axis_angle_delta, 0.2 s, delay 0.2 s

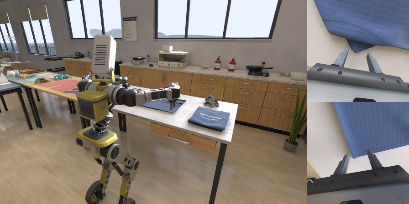R 541 -310 872, 0 0 -100, 100 0 0, 56. L 468 179 872, 0 0 -100, 0 -100 0, 56. Base. Camera -684 -803 1448, 81 46 -37, 50 -87 1

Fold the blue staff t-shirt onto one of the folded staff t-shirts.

right position: 0.3 -0.1 -0.6
left position: 0.4 0.0 -0.6; rotation: -0.20 -0.46 -0.87 0.1
base: 0.0 0.0 0.0
